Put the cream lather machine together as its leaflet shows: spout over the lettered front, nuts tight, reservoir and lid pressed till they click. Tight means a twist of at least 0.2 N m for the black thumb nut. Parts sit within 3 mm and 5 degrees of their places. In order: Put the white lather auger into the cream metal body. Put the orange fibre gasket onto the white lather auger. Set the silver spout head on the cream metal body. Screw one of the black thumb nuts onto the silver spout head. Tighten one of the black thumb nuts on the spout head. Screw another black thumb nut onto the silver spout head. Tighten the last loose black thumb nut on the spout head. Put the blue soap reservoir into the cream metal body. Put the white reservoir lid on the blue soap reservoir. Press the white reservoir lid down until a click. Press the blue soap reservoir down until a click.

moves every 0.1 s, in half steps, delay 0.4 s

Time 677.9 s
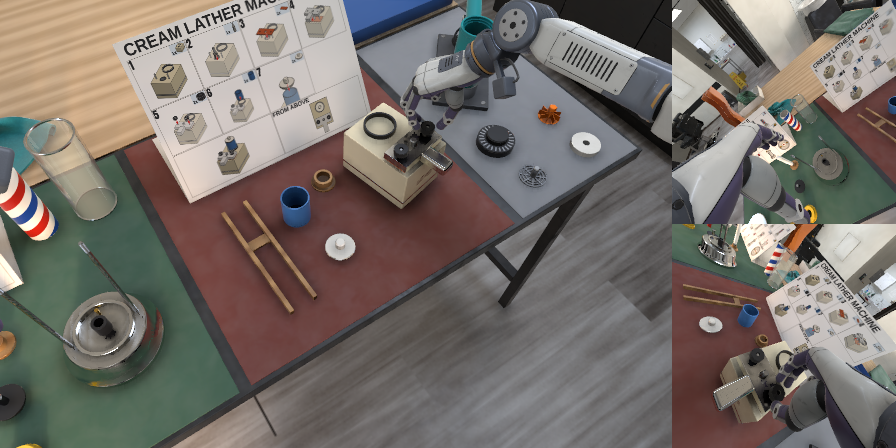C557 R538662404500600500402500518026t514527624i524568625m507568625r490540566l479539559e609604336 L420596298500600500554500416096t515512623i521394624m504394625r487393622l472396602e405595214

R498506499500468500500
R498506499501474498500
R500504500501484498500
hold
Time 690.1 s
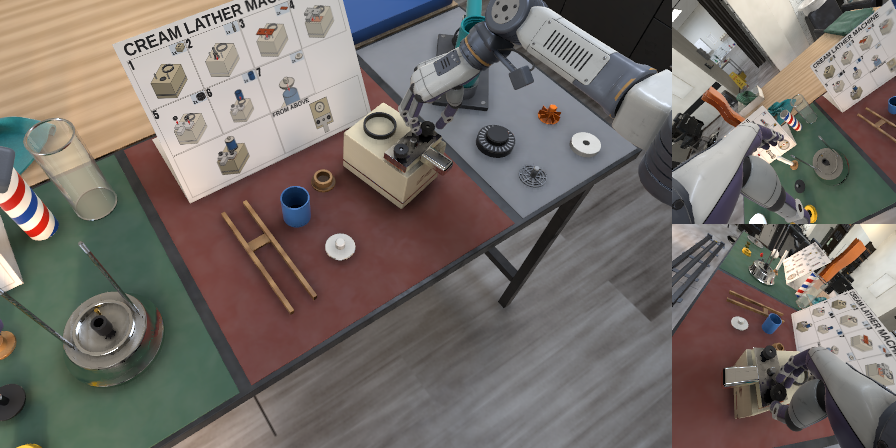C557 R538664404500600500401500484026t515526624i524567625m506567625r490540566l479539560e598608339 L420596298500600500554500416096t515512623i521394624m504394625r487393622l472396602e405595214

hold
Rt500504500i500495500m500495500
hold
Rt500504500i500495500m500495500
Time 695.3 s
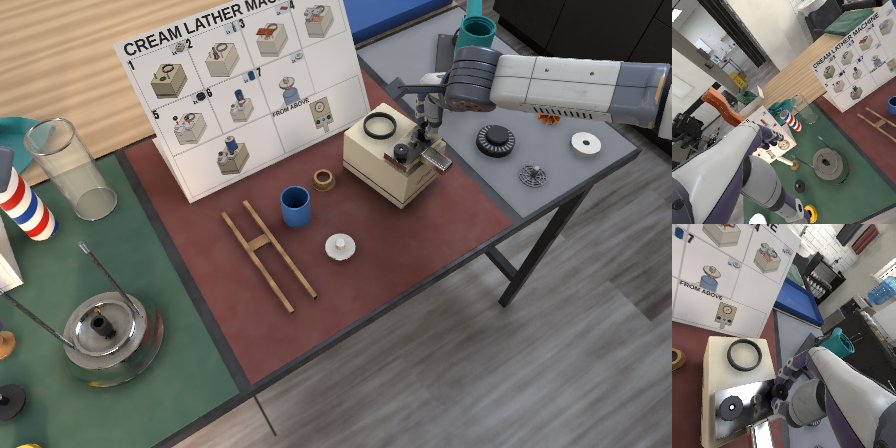C557 R538665404500600500492500600016t515531624i524561625m507563625r490543556l478542551e608593336 L420596298500600500554500416096t515512623i521394624m504394625r487393622l472396602e405595214

R500500500498538499500e461496508
R499500502498538499500
R499502502500536500500
R500500500500536500500
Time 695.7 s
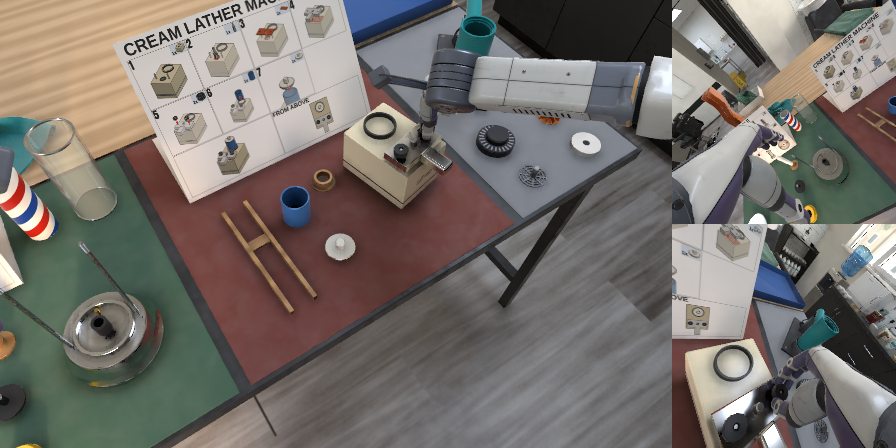C557 R538665404500600500523500597016t515531624i524561625m507563625r490543556l478542551e602593337 L420596298500600500554500416096t515512623i521394624m504394625r487393622l472396602e405595214

R500500500500536500500
R499502502500536500500
R497502501500536500500e456500504
R498502499498536499500
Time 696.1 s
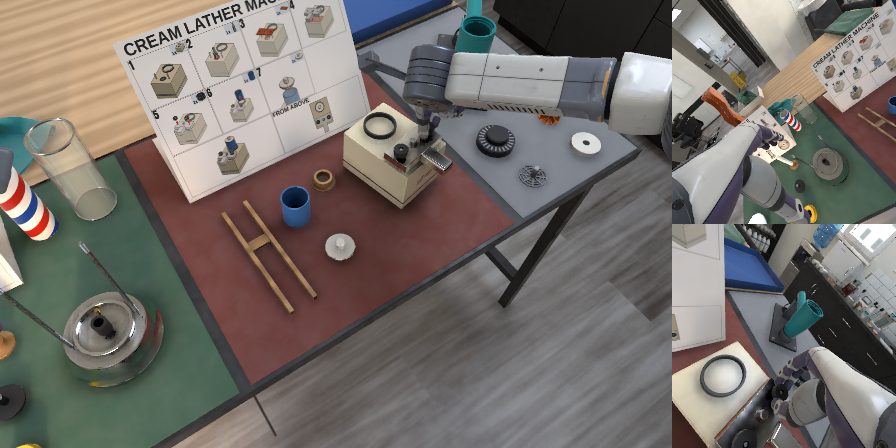C557 R538665404499600500549500587016t515531624i524561625m506562625r490543556l478542551e595593339 L420596298500600500554500416096t515512623i521394624m504394625r487393622l472396602e405595214

R497502501498536499500t504514496
R497502501500538500500
R500500500501536498500
R500502500500536500500
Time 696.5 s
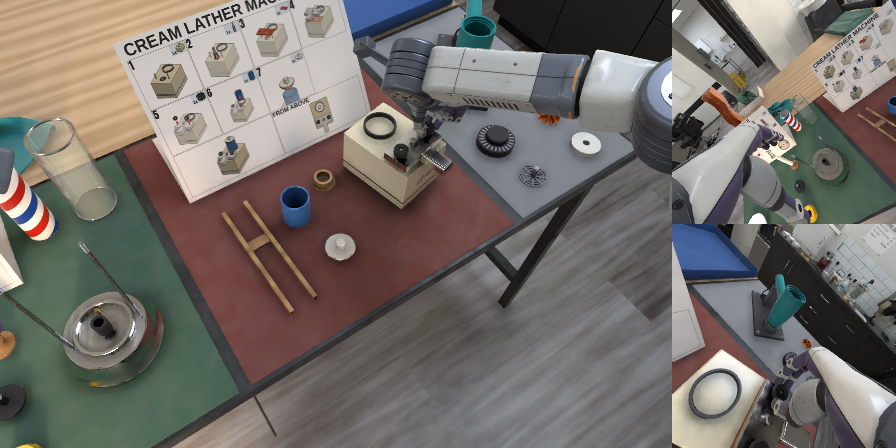C557 R538665404499600500571500570016t514531624i524561625m506562625r490543556l478542551e587594339 L420596298500600500554500416096t515512623i521394624m504394625r487393622l472396602e405595214

R499502502500536500500
R499502502500536500500
R499502502500536500500
R499502502500532500500e456510495
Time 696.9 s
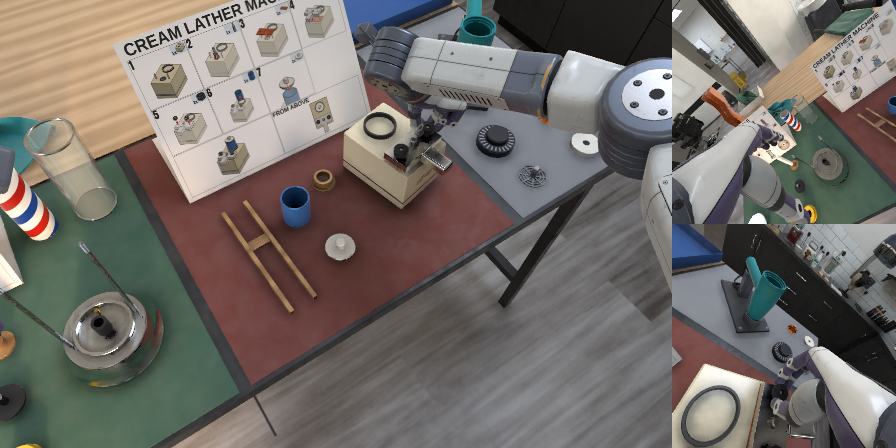C557 R538665404500600500588500548016t516531624i524561625m506562625r490543556l478542551e578596340 L420596298500600500554500416096t515512623i521394624m504394625r487393622l472396602e406595214

R499502502500526500500
R499502502500516500500
hold
hold
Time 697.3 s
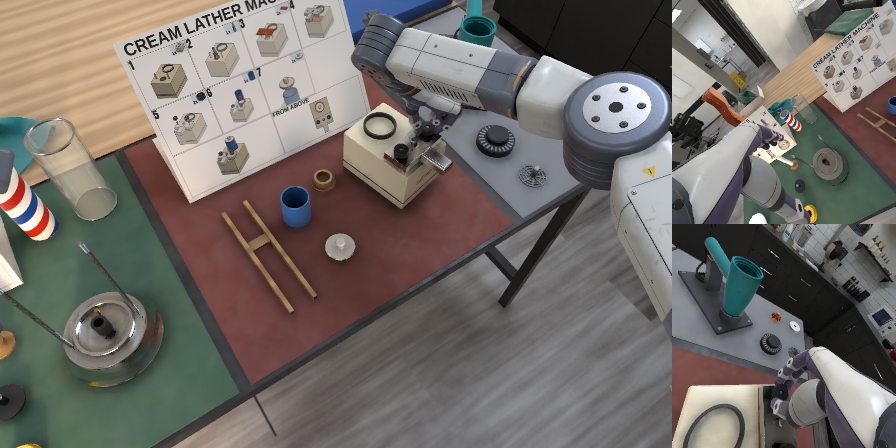C557 R538665404499600500597500522016t515531624i524561625m506562625r490543556l478542551e570600339 L420596298500600500554500416096t515512623i521394624m504394625r487393622l472396602e405595214

R499500502t502511497i499495499m500494498
R499498502t501504499i500498499m500498499
Rt500499500i500501500m500501500
R499498502500498500500t500497500i500503500m500503500
R500496500500488500500t500496500i500504500m500503500
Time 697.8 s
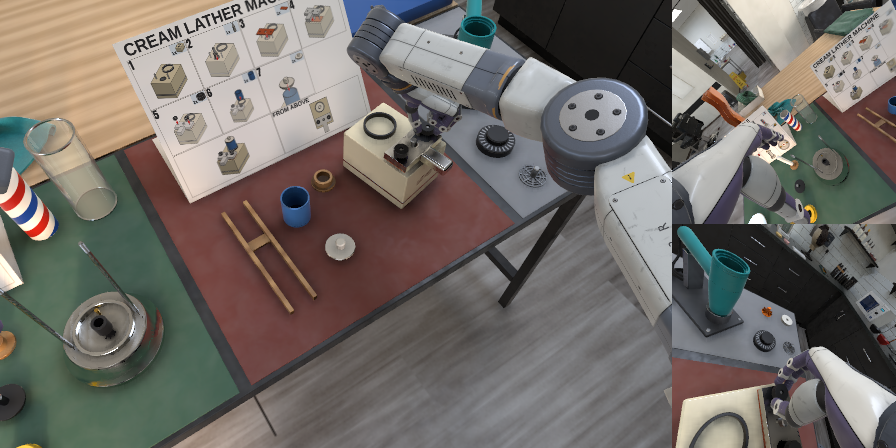C557 R538665404500600500599500513016t515531624i524561625m506562625r490543556l478542551e565601338 L420596298500600500554500416096t515512623i521394624m504394625r487393622l472396602e406595214

R500492500500478500500
R501490498500470500500
R501490498500466500500i499502500r500499502l500499501
R503494499500464500500r500497503l501497503e539474503
R502498501500464500500m500501500r500498506l500498505
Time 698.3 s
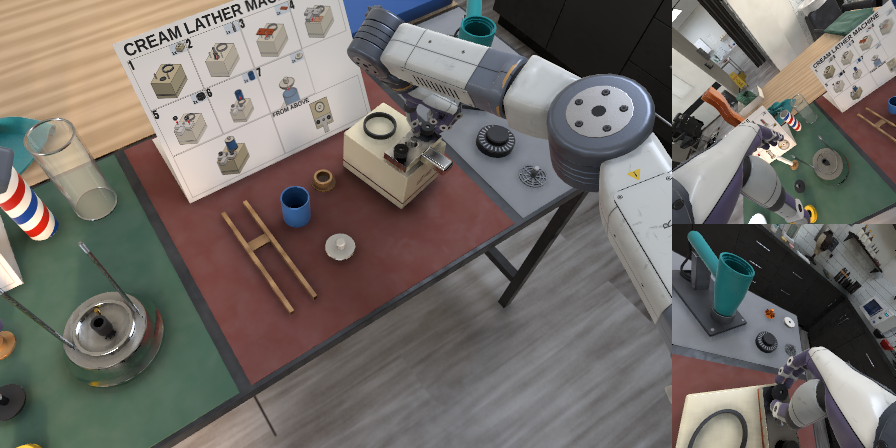C557 R538664404500600500598500519023t515527624i525565625m506566625r490543556l478542551e566600338 L420597298500600500554500416096t515512623i521394624m504394625r487393622l472396602e406595214

R500500500500462500500r500499504
R498500499500464500500l500500502
R501500498500464500500r500500502l501500502
R501500498500464500500
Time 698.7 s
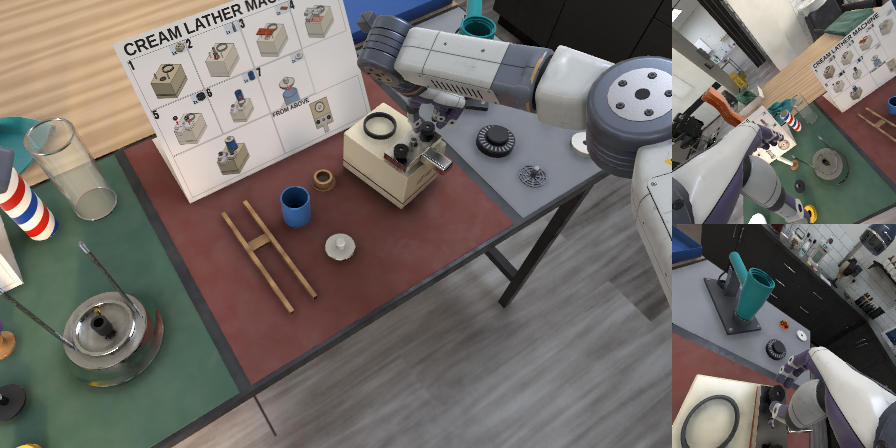C557 R538663404500600500590500544026t515526624i524567625m506566625r490541558l479539553e575595339 L420596298500600500554500416096t515512623i521394624m504394625r487393622l472396602e406595214

R500500500500464500500r500500502
R499500502500464500500r500500502l500500502
R502502501500462500500r500500502e535490497
R502502501499462502500r500500502l500500502
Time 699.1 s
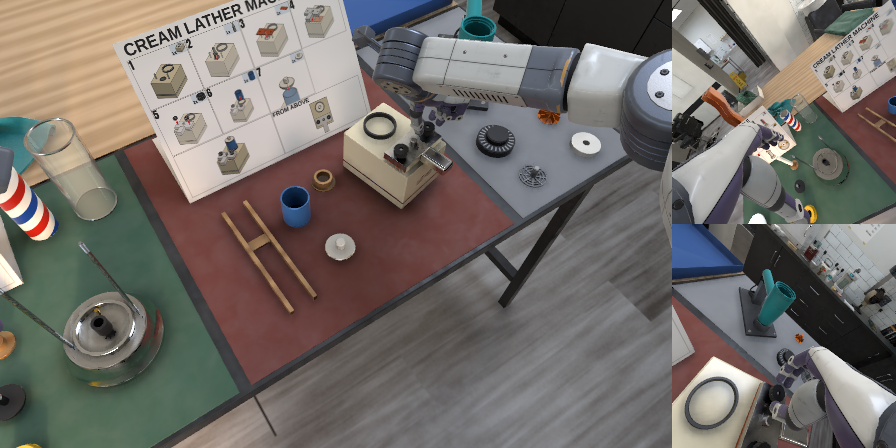C557 R538663404500600500577500564026t515526624i524567625m506567625r490540562l478539556e583592339 L420596298500600500554500416096t515512623i521394624m504394625r487393622l472396602e406595214

R500500500499464502500
R500500500500464500500r500500501
R500498500500464500500
R501500498500464500500
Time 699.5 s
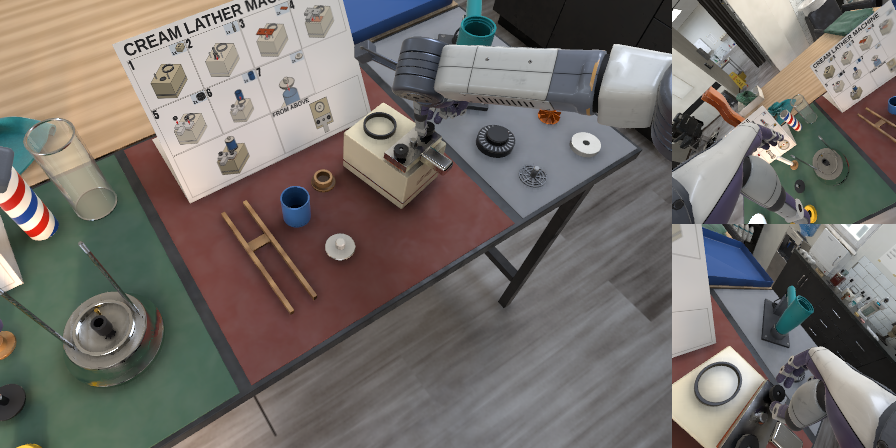C557 R538663404501600500556500583026t515526624i524567625m506567625r490540564l479539558e591591339 L420596298500600500554500416096t515512623i521394624m504394625r487393622l472396602e406595214

R500500500502464501500
R500500500501464503500e530498492
R500500500499464502500
R500500500500464500500
